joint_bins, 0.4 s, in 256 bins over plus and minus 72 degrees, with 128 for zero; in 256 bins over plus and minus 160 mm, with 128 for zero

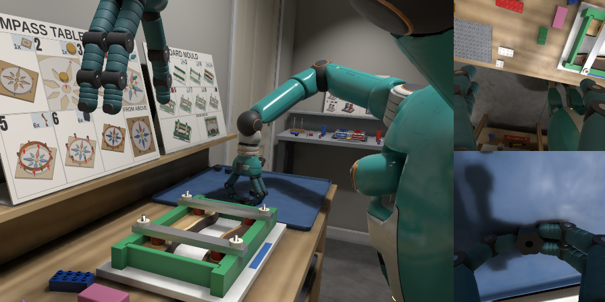R joints 106 79 -108 112 96 -61 -105, 439 -301 869, 0 0 -100, -91 42 0, 22, tips 0 -22 129, 12 18 131, -12 17 131. L joints 116 79 -67 83 -71 115 -54, 470 337 1199, 0 0 -100, 0 -100 0, 126, tips 0 75 145, 12 -74 147, -12 -74 147. Torso joints 458. Base. Camera 298 702 1218, 19 -96 -19, -98 -20 5

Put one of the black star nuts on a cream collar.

134 133 133 130 134 118 123 15 128 128 128 128 128 128 128 128 128 128 128 128 128 128 128 128 255 128 128 128 128 128 128 128 128 128 128 128 128 128
